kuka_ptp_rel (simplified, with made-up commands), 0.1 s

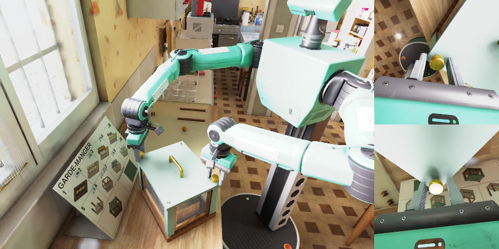R joints 88 12 -99 56 -86 82 79, 746 -69 220, -1 0 -100, 57 82 0, 39. L joints 93 39 -104 110 -93 78 -79, 535 154 218, 1 1 -100, 49 -87 0, 39. Torso joints 850. Base. Camera 896 624 837, -37 -74 -56, -90 43 4

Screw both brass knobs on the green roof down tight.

R: PTP_REL {A1 0.16, A2 -0.07, A3 0.22, A4 -0.01, A5 -0.12, A6 0.44, A7 -12.83}
L: PTP_REL {A1 0.15, A2 0.16, A3 0.20, A4 0.16, A5 0.22, A6 0.12, A7 12.58}
SET_torso({t1 -2.8})
